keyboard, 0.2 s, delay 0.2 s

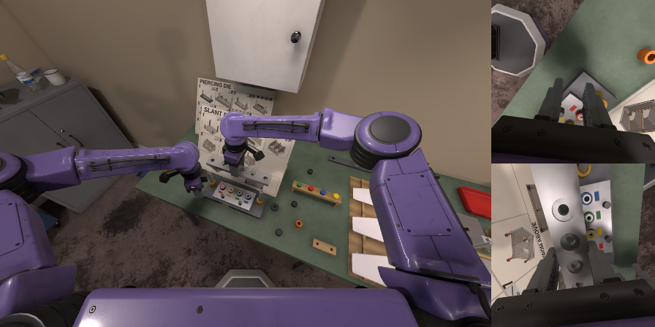R -30 514 377, 1 100 0, -39 1 -92, 44. L -181 581 318, 0 100 -1, -13 1 99, 31. Base. Head 0 52. Camera 672, 0 79 62, 100 0 0

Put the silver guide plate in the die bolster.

R> a1 f11 s4 x10
